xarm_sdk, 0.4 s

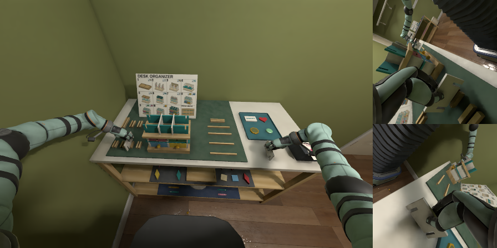R 499 -444 853, 20 4 -98, 0 100 4, 1, tips 13 32 103, 17 45 105, 3 45 105. L 521 351 876, 22 -6 -97, 7 100 -5, 1, tips 14 -32 104, 18 -45 105, 4 -45 106. Base. Camera 108 3 1442, 69 3 -72, 4 -100 0
right.set_servo_cartesian([499.4, -443.9, 852.9, 177.7, 11.6, 179.3])
right.set_gripper_position(9)
right.move_thumb(12.8, 31.6, 103.4)
right.move_index(16.8, 45.2, 105.2)
right.move_middle(3.0, 44.9, 105.3)
left.set_servo_cartesian([521.5, 350.9, 875.9, -177.2, 12.6, 176.5])
left.set_gripper_position(9)
left.move_thumb(13.9, -31.7, 103.9)
left.move_index(18.2, -45.3, 105.2)
left.move_middle(3.9, -45.0, 105.8)
base.move(0.0, 0.0, 0.0)

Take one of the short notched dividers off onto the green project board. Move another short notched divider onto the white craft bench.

right.set_servo_cartesian([500.1, -444.2, 852.3, 174.8, 11.4, 178.7])
right.set_gripper_position(4)
right.move_thumb(14.3, 45.8, 97.8)
right.move_index(16.9, 35.0, 101.2)
right.move_middle(3.5, 39.5, 102.7)
left.set_servo_cartesian([521.8, 350.1, 872.3, -177.2, 12.6, 176.5])
left.set_gripper_position(0)
left.move_thumb(14.8, -45.5, 98.6)
left.move_index(17.1, -35.9, 101.2)
left.move_middle(4.1, -38.8, 102.5)
base.move(0.1, 0.0, 0.0)
